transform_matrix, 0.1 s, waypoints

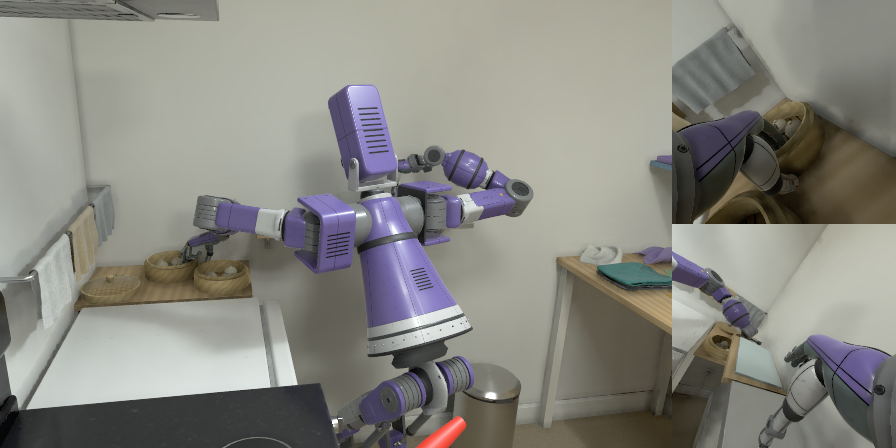R 353 -198 294, 31 35 -88, 59 66 47, 96, tips 15 -12 123, 21 106 124, 4 106 125, -13 107 122. L 620 357 34, 11 19 -97, -49 -84 -22, 34, tips 15 -23 124, 24 -71 125, 6 -72 125, -10 -40 66. Base. Camera -1124 892 724, 81 -51 -29, -53 -85 2
right matrix: -0.742 0.593 0.313 0.353 0.671 0.655 0.348 -0.198 0.001 0.468 -0.884 0.294; gripper: 0.096; thumb: 0.015 -0.012 0.123; index: 0.021 0.106 0.124; middle: 0.004 0.106 0.125; ring: -0.013 0.107 0.122
left matrix: 0.867 -0.486 0.112 0.620 -0.499 -0.845 0.194 0.357 0.000 -0.224 -0.975 0.034; gripper: 0.034; thumb: 0.015 -0.023 0.124; index: 0.024 -0.071 0.125; middle: 0.006 -0.072 0.125; ring: -0.010 -0.040 0.066
base: 0.000 0.000 0.000

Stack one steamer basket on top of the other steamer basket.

right matrix: -0.733 0.604 0.314 0.353 0.681 0.648 0.343 -0.199 0.004 0.464 -0.886 0.293
left matrix: 0.873 -0.475 0.109 0.620 -0.488 -0.851 0.193 0.357 0.001 -0.222 -0.975 0.035; gripper: 0.025; thumb: 0.015 -0.028 0.124; index: 0.024 -0.067 0.125; middle: 0.006 -0.068 0.125
